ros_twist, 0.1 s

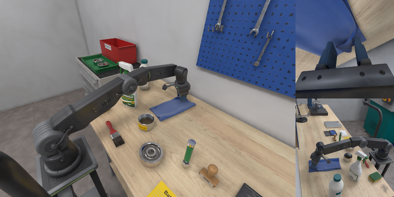R 675 -9 40, 24 0 -97, 49 86 12, 40. Camera 74 -430 505, 51 65 -56, 79 -61 0

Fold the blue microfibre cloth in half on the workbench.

twist: {linear: {x: -0.065, y: -0.030, z: 0.124}, angular: {x: -0.06, y: 0.29, z: 0.57}}
gripper: {position: 0.040}
